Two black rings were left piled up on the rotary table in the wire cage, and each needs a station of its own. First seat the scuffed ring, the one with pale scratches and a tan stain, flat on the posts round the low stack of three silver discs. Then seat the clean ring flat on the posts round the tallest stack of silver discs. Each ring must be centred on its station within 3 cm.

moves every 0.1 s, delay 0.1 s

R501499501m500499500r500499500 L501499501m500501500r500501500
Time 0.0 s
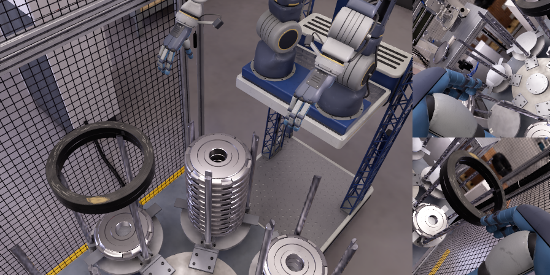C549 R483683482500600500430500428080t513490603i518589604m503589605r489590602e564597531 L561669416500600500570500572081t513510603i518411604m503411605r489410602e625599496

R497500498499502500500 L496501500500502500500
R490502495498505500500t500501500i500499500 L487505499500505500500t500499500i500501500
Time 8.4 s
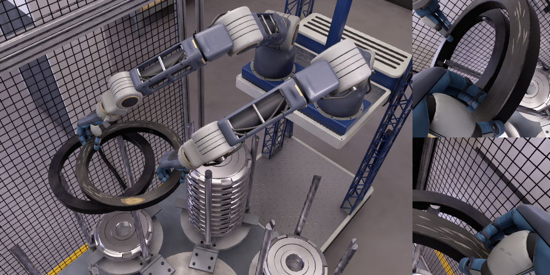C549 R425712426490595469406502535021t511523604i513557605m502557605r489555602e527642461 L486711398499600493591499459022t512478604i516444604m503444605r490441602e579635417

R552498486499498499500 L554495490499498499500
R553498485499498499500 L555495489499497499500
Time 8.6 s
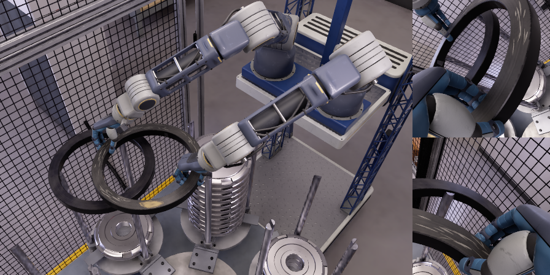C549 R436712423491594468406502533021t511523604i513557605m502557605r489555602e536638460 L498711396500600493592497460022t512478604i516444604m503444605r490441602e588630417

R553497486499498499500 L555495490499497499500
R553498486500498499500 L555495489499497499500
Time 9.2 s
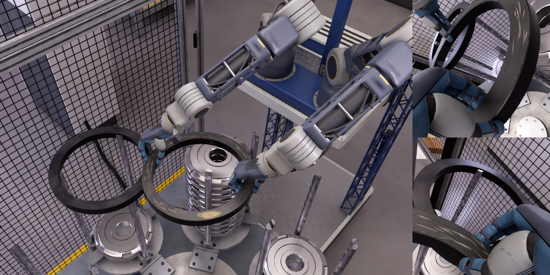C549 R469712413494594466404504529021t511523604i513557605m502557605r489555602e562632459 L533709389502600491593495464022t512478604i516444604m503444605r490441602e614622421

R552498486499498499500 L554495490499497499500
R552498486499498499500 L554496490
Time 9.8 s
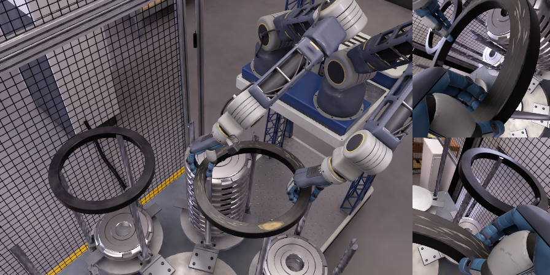C549 R503712402498593464403507524021t511523604i513557605m502557605r489555602e587633462 L567708382504599489595493469022t512478604i518444604m503444605r489441602e635618430

R551500486 L552498490499498499500
R549503487 L550501490
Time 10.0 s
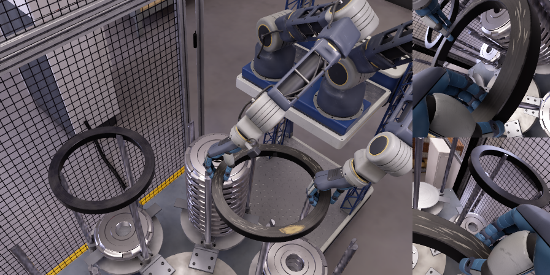C549 R514712399499593463403508523021t511523604i513557605m502557605r489555602e595635464 L579707379505599488595492470022t512478604i518444604m503444605r489441602e640618432

R546506489500499499500 L547504491
R540508491 L541507492500499500500
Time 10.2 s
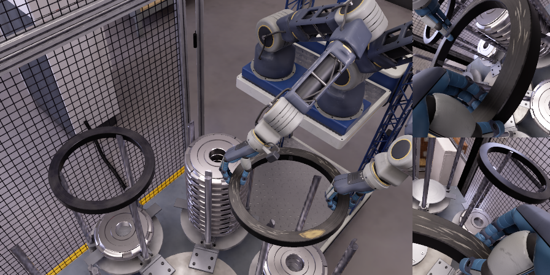C549 R525713396499593463403508522021t511523604i513557605m502557605r489555602e602637466 L590708377505599488595491472022t512478604i518444604m503444605r489441602e645619434

R531507493 L531507493e519511499
R521505496 L522505496e519512499
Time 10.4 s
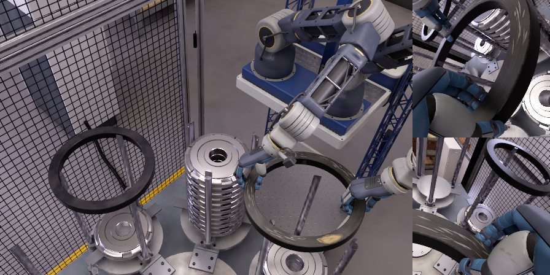C549 R534715394500593463403509521021t511523604i513557605m502557605r489555602e607640467 L599710375505599488596491472022t512478604i518444604m503444605r489441602e649621435

R511502499 L511501499e512508500
hold
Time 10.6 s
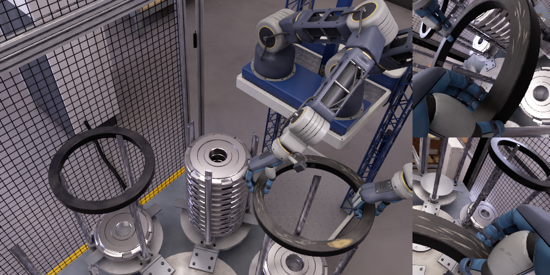C549 R539717392500593463403509521021t511523604i513557605m502557605r489555602e610642467 L604711374505599488596491472022t512478604i518444604m503444605r489441602e654624434

hold
R499497502
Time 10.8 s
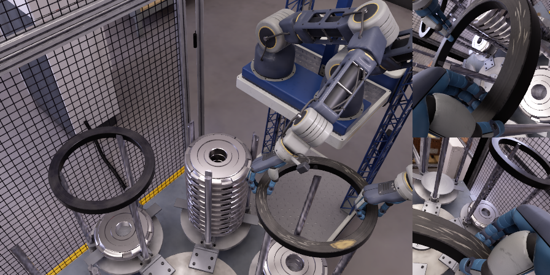C549 R540717392500593463403509521021t511523604i513557605m502557605r489555602e610642468 L605712373506599488596491472022t512478604i518444604m503444605r489441602e655624434

hold
hold
R498498503 L499498502
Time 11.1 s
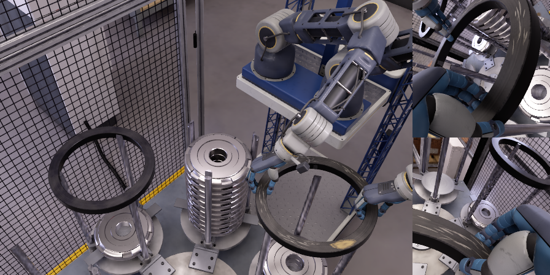C549 R540717392500593463403509521021t511523604i513557605m502557605r489555602e610642468 L605712373506599488596491472022t512478604i518444604m503444605r489441602e655624434

hold
Lm501511496
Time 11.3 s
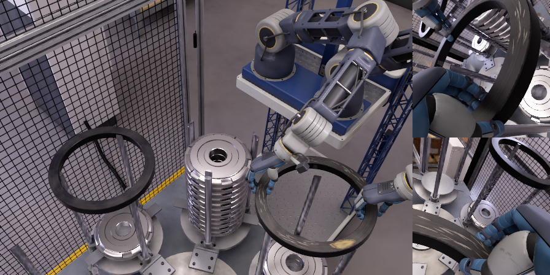C549 R539717392500593463403509521021t511523604i513557605m502557605r489555602e610642468 L604712374506599488596491472022t512478604i518444604m503444605r489441602e654624434

L500497501
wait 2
Le509506500
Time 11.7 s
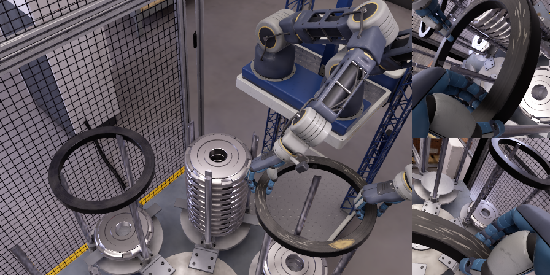C549 R539717392500593463403509521021t511523604i513557605m502557605r489555602e610642468 L604712373506599488596491472022t512478604i518444604m504444605r489441602e654624434

Le519514499
Le523519499
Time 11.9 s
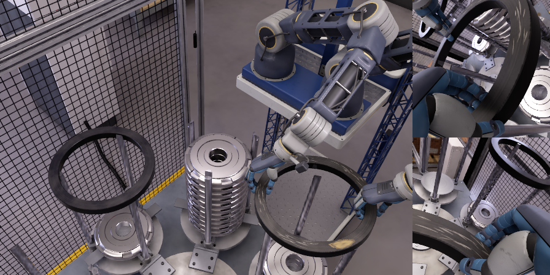C549 R539717392500593463403509521021t511523604i513557605m502557605r489555602e610642467 L604711373506599488596491472022t512478604i518444604m504444605r489441602e656625434

Rt505539479r500495498 Le523521498
Le523523498
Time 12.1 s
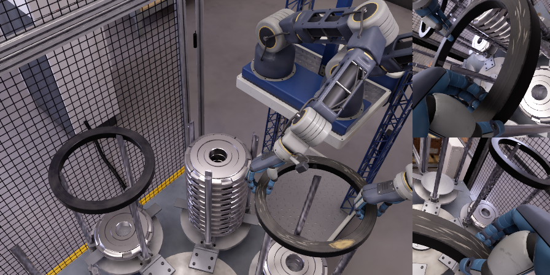C549 R539717392500593463403509521021t511523604i513557605m502557605r489555602e610642467 L604712373506599488596491472022t512478604i518444604m504444605r489441602e661629434

Le522525497
R500500502 L500500502e518523497
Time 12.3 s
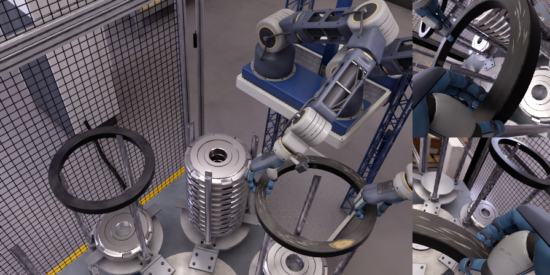C549 R539717392500593463403509521021t511523604i513557605m502557605r488555602e610642467 L604711373506599488596491472022t512478604i518444604m504444605r489441602e665634434

R499504502 L500504501e510515497
R499509502 L500509501
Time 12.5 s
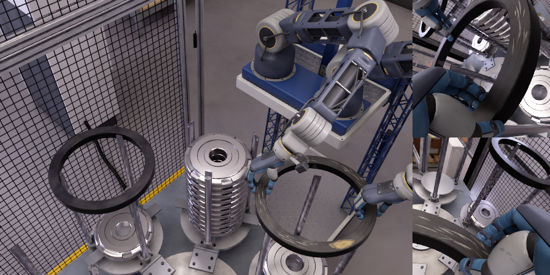C549 R539717392500593463403509521021t511523604i513557605m502557605r488555602e610642467 L604712373506599488596491472022t512478604i518444604m504444605r489441602e670639433

R500512501 L500512501
R501511500 L502511500
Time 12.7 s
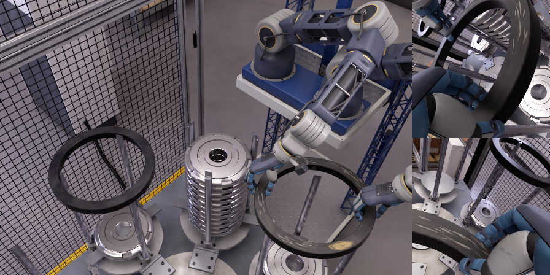C549 R539720392500593463403509521021t511523604i513557605m502557605r488555602e610643467 L604714373506599488596491472022t512478604i518444604m504443605r489441602e670641432

R504507498 L504507498
R506503496 L506503496
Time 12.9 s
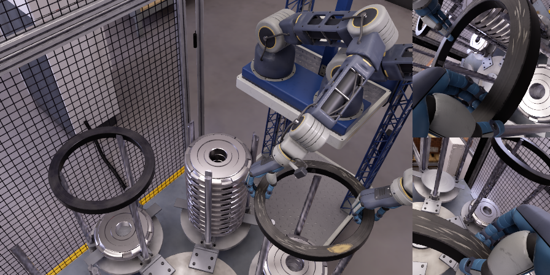C549 R540723392500593463403509521021t511523604i513557605m502557605r488555602e610645466 L604717373506599488596491472022t512478604i518444604m504443605r489441602e671642431

R506500496500500501500 L506502496500499501500
R504499498502500502500 L504505497502499502500
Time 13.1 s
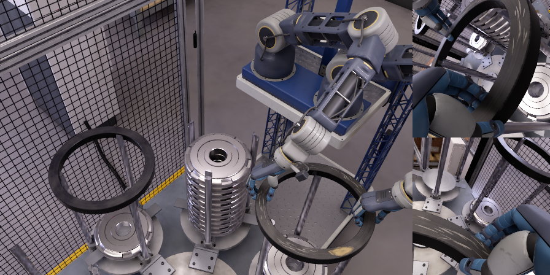C549 R541724391500593463403509521021t511523604i513557605m502557605r488555602e611646465 L606718372506599488596491472022t512478604i518444604m504444605r489441602e671644431

R502498500504500504500 L503510499504500504500
R500499501505500505500 L501513500504500505500
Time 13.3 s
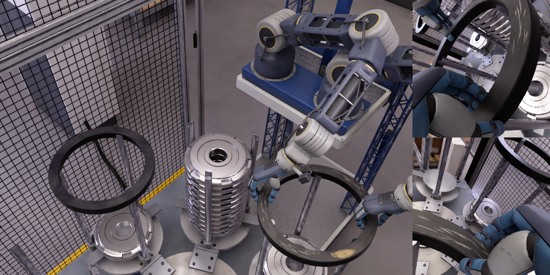C549 R542724390499593464403507521021t511523604i513557605m502557605r488555602e612648465 L607720371504599489596493472022t512478604i518444604m504444605r489441602e672645430

R500500501504500504500r500496499 L501512501504499504500e508521494
R500500502502500503500 L500508501503499503500e507518496
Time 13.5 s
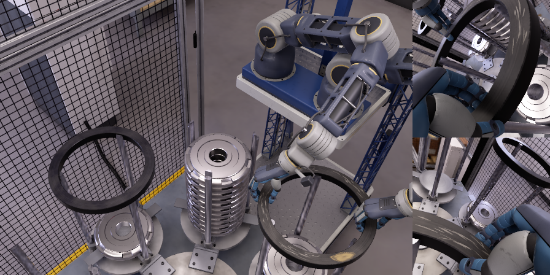C549 R542725390495595468402503521021t511523604i513557605m502557605r488555602e613650464 L607723371501600492596497472022t512478604i518444604m504444605r489441602e673650428

R500499502
hold
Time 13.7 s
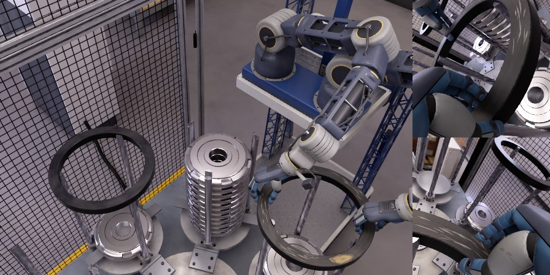C549 R542725390493595469402500521021t511523604i513557605m502557605r488555602e614652464 L607726371498600495596500472022t512478604i518444604m504444605r489441602e675654427

L500498502
hold
